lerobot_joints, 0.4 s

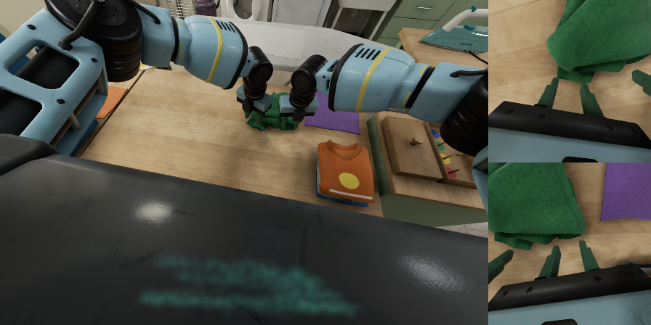R joints 114 14 -111 73 91 -67 48, 589 -74 853, 11 0 -99, 21 -98 3, 36. L joints 122 7 -126 69 108 -59 30, 589 65 852, 7 0 -100, -43 -90 -3, 42. Torso joints 434. Base. Head 11 63. Camera 161 13 1324, 45 9 -89, 20 -98 0
{"right_j1.pos": 113.9, "right_j2.pos": 13.6, "right_j3.pos": -110.6, "right_j4.pos": 72.5, "right_j5.pos": 90.8, "right_j6.pos": -67.4, "right_j7.pos": 47.7, "right_grip.pos": 33, "left_j1.pos": 121.6, "left_j2.pos": 7.2, "left_j3.pos": -126.0, "left_j4.pos": 68.9, "left_j5.pos": 108.5, "left_j6.pos": -59.0, "left_j7.pos": 29.7, "left_grip.pos": 38, "t1.pos": 433.9, "forward.pos": 0.0, "left.pos": 0.0, "turn_left.pos": 0.0, "pan.pos": 11.5, "tilt.pos": 62.9}

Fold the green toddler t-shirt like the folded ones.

{"right_j1.pos": 109.7, "right_j2.pos": 10.7, "right_j3.pos": -109.7, "right_j4.pos": 63.7, "right_j5.pos": 93.1, "right_j6.pos": -67.9, "right_j7.pos": 47.6, "right_grip.pos": 33, "left_j1.pos": 116.2, "left_j2.pos": 6.1, "left_j3.pos": -123.2, "left_j4.pos": 62.9, "left_j5.pos": 106.6, "left_j6.pos": -60.8, "left_j7.pos": 32.9, "left_grip.pos": 38, "t1.pos": 434.2, "forward.pos": 0.0, "left.pos": 0.0, "turn_left.pos": 0.0, "pan.pos": 11.7, "tilt.pos": 62.9}
